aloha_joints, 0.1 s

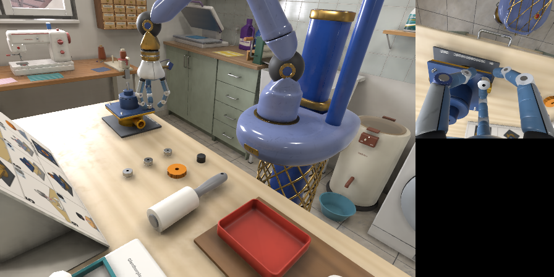R joints 53 26 13 107 -7 48 -110, 387 -298 86, 0 0 -100, 28 96 0, 39, tips 0 -26 147, 22 13 147, -28 12 148. Torso joints 558. Base. Camera 801 448 410, -60 -64 -48, -75 65 6
[0.921, 0.445, 0.223, 1.870, -0.128, 0.833, -1.916, 0.27, 0.000, -0.026, 0.147, 0.022, 0.013, 0.147, -0.028, 0.012, 0.148, 0.558, 0.000, 0.000, 0.000]

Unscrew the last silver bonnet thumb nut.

[0.924, 0.429, 0.226, 1.899, -0.125, 0.825, -1.920, 0.17, 0.000, -0.026, 0.147, 0.022, 0.013, 0.146, -0.015, 0.012, 0.144, 0.558, 0.000, 0.000, 0.000]
